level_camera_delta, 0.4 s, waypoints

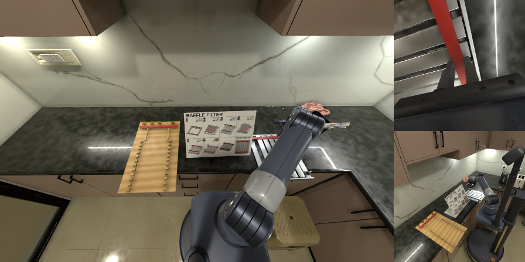R 576 740 535, -1 100 0, -3 0 100, 21. Base. Head 0 52. Camera 787, 0 78 62, 100 0 0

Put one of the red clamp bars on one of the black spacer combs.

R500501500500500500514 B500500500 E500500
